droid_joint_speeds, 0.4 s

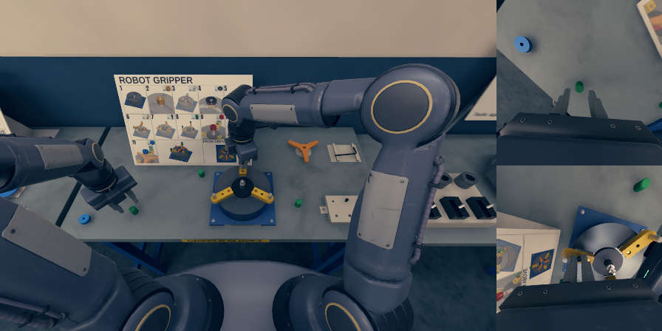R joints -23 42 15 91 -29 64 121, 442 16 101, 0 0 -100, -93 -36 0, 8. L joints -25 12 -53 122 -12 42 26, 326 354 60, 0 0 -100, 70 -71 0, 35. Torso joints 503. Base. Head 0 54. Camera 45 1 646, 58 0 -81, 0 -100 0

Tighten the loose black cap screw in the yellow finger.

[-0.17, -0.02, -0.25, 0.00, 0.17, -0.05, 0.93, 0.79, 0.00, 0.00, 0.00, 0.00, 0.00, 0.00, 0.00, 0.68, 0.000, 0.000, 0.000, 0.000, 0.00, 0.00]
